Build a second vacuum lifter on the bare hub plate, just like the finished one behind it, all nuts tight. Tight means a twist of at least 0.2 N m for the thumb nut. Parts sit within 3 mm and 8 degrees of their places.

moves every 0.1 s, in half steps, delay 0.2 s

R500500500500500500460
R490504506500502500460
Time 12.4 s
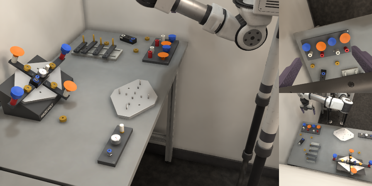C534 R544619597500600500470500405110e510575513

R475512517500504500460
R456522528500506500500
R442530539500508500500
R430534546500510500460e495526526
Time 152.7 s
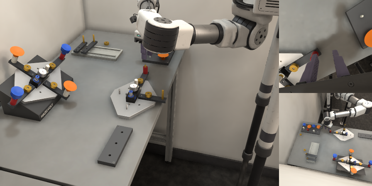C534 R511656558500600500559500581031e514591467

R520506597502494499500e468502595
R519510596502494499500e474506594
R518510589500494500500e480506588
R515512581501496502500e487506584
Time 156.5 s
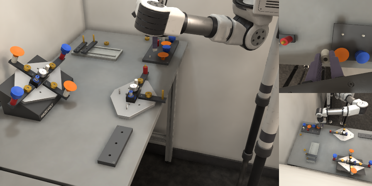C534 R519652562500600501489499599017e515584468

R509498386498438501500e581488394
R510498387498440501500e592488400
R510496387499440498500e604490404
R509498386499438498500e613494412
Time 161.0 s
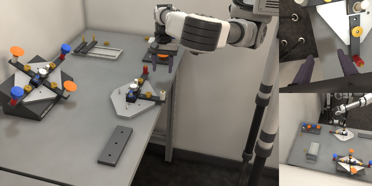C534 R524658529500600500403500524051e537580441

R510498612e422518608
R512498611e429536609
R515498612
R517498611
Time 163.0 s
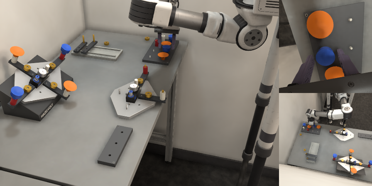C534 R534667594500600500403500524051e505590509

R500498500500500500475
hold
R500500500
hold
hold
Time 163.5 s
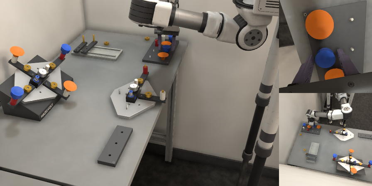C534 R534668594500600500403500524044e505590509

hold
hold
hold
R500480500
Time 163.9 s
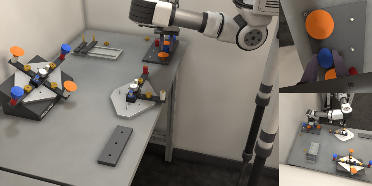C534 R534668594500600500403500524029e505590509

R498460497
R491444480
R481438460e509466444
R468446438e513468423
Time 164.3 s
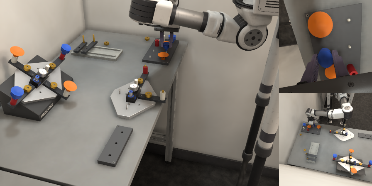C534 R534663593500600500403500524029e506588508

R458460420e516480405
R453474409e521492397
R451486406e527496396
R450492407e531502398
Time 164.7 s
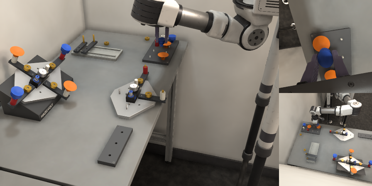C534 R526652578500600500403500524029e508582492

R452496407e535506405
R455500413e537508413
R458502420e537510425
R466508439e529512443
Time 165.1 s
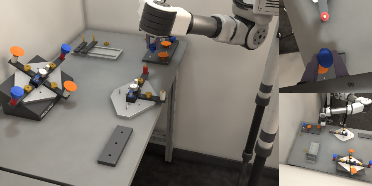C534 R514650556500600500403500524029e517583465

R477512458e520510463
R490510478e510504482
R496504493
hold
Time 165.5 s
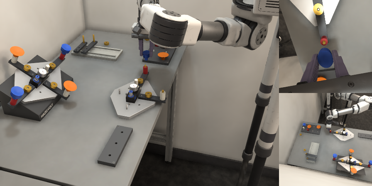C534 R508652547500600500403500523029e521585457

hold
R497506488500500500490
R496512477500500500490
R496514481500500500490
R499514494
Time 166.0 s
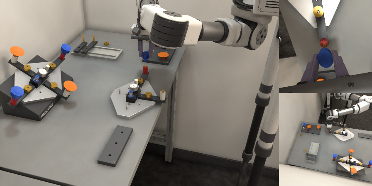C534 R508653545500600500403500524030e523586454

R500516500
R501516502500500500490
R502510499500500500490
R500504500500500500490
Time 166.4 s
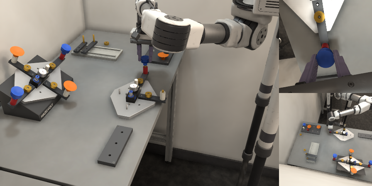C534 R508656543500600500403500524033e523588454

R500500500500500500490
hold
hold
hold
R500504500
